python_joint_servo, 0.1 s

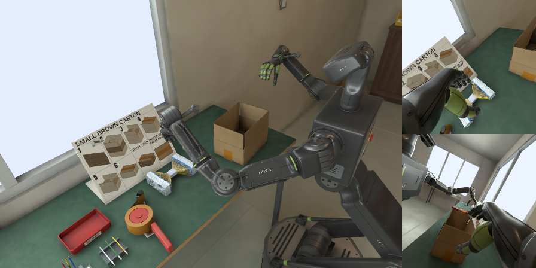R joints 57 44 -12 68 127 -108 -46, 454 -280 280, -20 64 -75, 10 77 63, 84, tips 15 -2 124, 21 96 125, 4 96 126, -12 96 122, -27 96 106. L joints 71 49 -36 74 81 -91 -5, 564 325 220, -14 -16 -98, -90 44 6, 66, tips 15 -7 125, 21 -88 125, 4 -88 125, -13 -89 121, -28 -90 109. Torso joints 321. Base. Camera -120 1002 942, 52 -62 -58, -79 -61 -6
right.servo_j([0.998, 0.761, -0.202, 1.194, 2.213, -1.890, -0.804])
right.gripper.move(0.084)
right.move_thumb(0.015, -0.002, 0.124)
right.move_index(0.021, 0.096, 0.125)
right.move_middle(0.004, 0.096, 0.126)
right.move_ring(-0.012, 0.096, 0.122)
right.move_little(-0.027, 0.096, 0.106)
left.servo_j([1.244, 0.848, -0.634, 1.297, 1.411, -1.589, -0.079])
left.gripper.move(0.066)
left.move_thumb(0.015, -0.007, 0.125)
left.move_index(0.021, -0.088, 0.125)
left.move_middle(0.004, -0.088, 0.125)
left.move_ring(-0.013, -0.089, 0.121)
left.move_little(-0.028, -0.090, 0.109)
torso.move(0.321)
base.move(0.000, 0.000, 0.000)

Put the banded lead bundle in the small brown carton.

right.move_little(-0.028, 0.098, 0.106)
left.servo_j([1.302, 0.760, -0.756, 1.190, 1.201, -1.584, 0.050])
left.gripper.move(0.067)
left.move_thumb(0.015, -0.006, 0.125)
left.move_middle(0.004, -0.089, 0.125)
left.move_ring(-0.013, -0.088, 0.121)
left.move_little(-0.028, -0.090, 0.108)
